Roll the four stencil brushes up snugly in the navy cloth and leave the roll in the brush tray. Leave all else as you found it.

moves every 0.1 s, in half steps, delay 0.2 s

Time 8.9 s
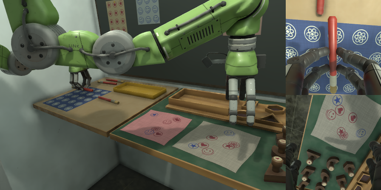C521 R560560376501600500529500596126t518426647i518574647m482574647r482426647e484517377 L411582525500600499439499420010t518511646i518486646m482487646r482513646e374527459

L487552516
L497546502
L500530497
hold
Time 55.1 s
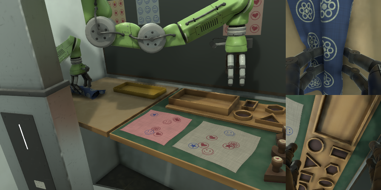C521 R583560441500600500529500596126t518426647i518574647m482574647r482426647e509518441 L408587534500600500439500421028t519521646i518477646m482478646r482522646e370544470

L499466498t500497499i500503499m500504499r500496499
L499468498t500497500i500503500m500503500
L497480500t500501502i500499502m500498502r500502502
L497492500t500499502i500501502m500501502r500500502
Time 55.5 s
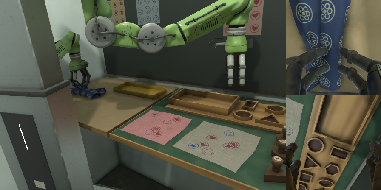C521 R583560441500600500529500596126t518426647i518574647m482574647r482426647e509518441 L409580534500600500439500421018t519517645i518483645m482484645r482516644e371542471

Lt500497501i500502501r500499502
Lt500495500i500505500m500504500r500496500
Lt500494500i500505500m500505500r500495500
Lt500495500i500505500m500505500r500495500
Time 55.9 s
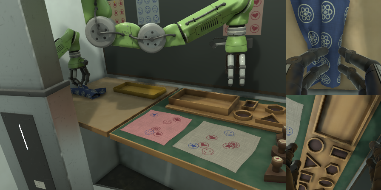C521 R583560441500600500529500596126t518426647i518574647m482574647r482426647e509518441 L408580534500600500439500421014t519514647i518484647m482485646r482516647e371541472

Lt500495500i500505500m500505500r500495500
Lt500495500i500505500m500505500r500495500
Lt500495500i500505500m500505500r500495500
Lt500504500i500499500m500498500r500501500
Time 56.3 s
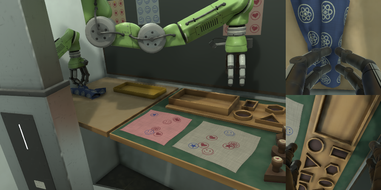C521 R583560441500600500529500596126t518426647i518574647m482574647r482426647e509518441 L408580534500600500439500421002t519508647i518490647m482490647r482510647e371541472

Lt500511500i500492500m500491500r500508500
Lt500516500i500486500m500485500r500515500
Lt500517500i500482500m500483500r500518500
Lt500517500i500481500m500482500r500519500
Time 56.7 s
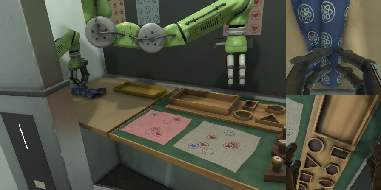C521 R583560441500600500529500596126t518426647i518574647m482574647r482426647e509518441 L408580534500600500439500421015t519516647i518485647m482485647r482515647e371541472

Lt500515500i500483500m500484500r500516500
Lm500489500r500511500
hold
hold
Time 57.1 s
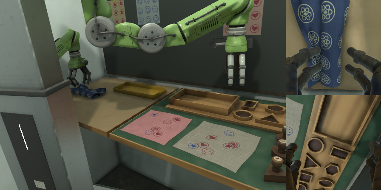C521 R583560441500600500529500596126t518426647i518574647m482574647r482426647e509518441 L408580534500600500439500421054t519535647i518465647m482466647r482534647e371541472

hold
L497502500
L500514503500502500500
L503530505
L502536503500502500500
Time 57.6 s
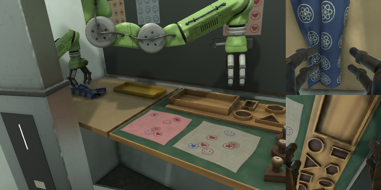C521 R583560441500600500529500596126t518426647i518574647m482574647r482426647e509518441 L409581535500600500438500421058t519537647i518463647m482464647r482537647e371542472

L501534502
L498530501
L497528500
L496528498
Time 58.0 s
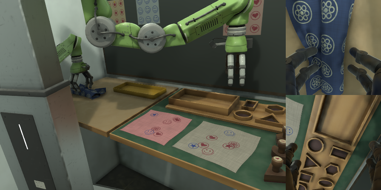C521 R583560441500600500529500596126t518426647i518574647m482574647r482426647e509518441 L409588535500600499438499422058t519537647i518463647m482464647r482537647e371544472

L499526498
L499516498
L499506498
hold
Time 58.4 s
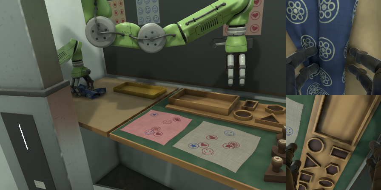C521 R583560441500600500529500596126t518426647i518574647m482574647r482426647e509518441 L409593535500600499438499422058t519537647i518463647m482464647r482537647e370546471

hold
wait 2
Lt500495500i500505500m500505500r500495500
hold
Lt500494500i500505500m500505500r500495500
